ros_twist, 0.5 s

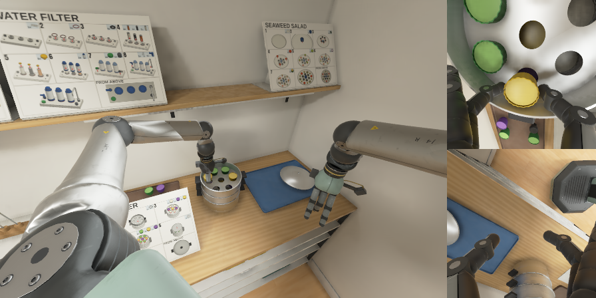R 618 -32 281, 0 0 -100, -100 -5 0, 62, tips 0 -41 145, 23 100 132, 0 39 146, -23 100 132. L 537 449 187, 15 15 -98, -70 -68 -21, 42, tips 0 31 145, 23 -90 139, 0 -29 146, -23 -88 140. Base. Head 36 35. Camera 128 54 771, 66 47 -58, 58 -81 0

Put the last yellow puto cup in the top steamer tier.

right_twist: {linear: {x: 0.000, y: 0.000, z: 0.000}, angular: {x: 0.00, y: 0.00, z: 0.00}}
right_gripper: {position: 0.062}
right_thumb: {thumb_x: 0.000, thumb_y: 0.000, thumb_z: 0.000}
right_index: {index_x: 0.000, index_y: 0.000, index_z: 0.000}
right_middle: {middle_x: 0.000, middle_y: 0.000, middle_z: 0.000}
right_ring: {ring_x: 0.000, ring_y: 0.000, ring_z: 0.000}
left_twist: {linear: {x: 0.004, y: -0.009, z: -0.006}, angular: {x: 0.00, y: 0.00, z: 0.00}}
left_gripper: {position: 0.028}
left_thumb: {thumb_x: 0.000, thumb_y: 0.000, thumb_z: 0.000}
left_index: {index_x: 0.000, index_y: 0.000, index_z: 0.000}
left_middle: {middle_x: 0.000, middle_y: 0.000, middle_z: 0.000}
left_ring: {ring_x: 0.000, ring_y: 0.000, ring_z: 0.000}
cmd_vel: {linear: {x: 0.000, y: 0.000}, angular: {z: 0.000}}
head: {pan: 0.00, tilt: 0.00}
